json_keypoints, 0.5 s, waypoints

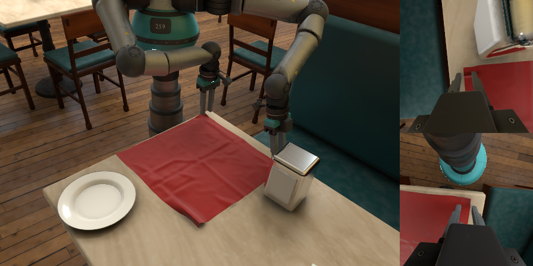R 97 165 789, 1 0 -100, -71 71 -1, 26. L 330 398 791, 20 19 -96, 71 -71 1, 25. Camera 1052 160 1429, -79 -1 -62, -5 100 5
{"right": {"points": [95.7, 164.8, 909.3, 113.0, 148.3, 789.4, 80.5, 180.9, 789.1]}, "left": {"points": [306.2, 375.2, 906.6, 346.1, 381.6, 791.4, 314.1, 413.7, 791.0]}}

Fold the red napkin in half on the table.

{"right": {"points": [83.0, 159.4, 892.9, 100.0, 142.6, 773.1, 67.8, 175.5, 772.7]}, "left": {"points": [303.9, 379.0, 887.7, 343.8, 385.2, 772.4, 311.9, 417.3, 772.0]}}
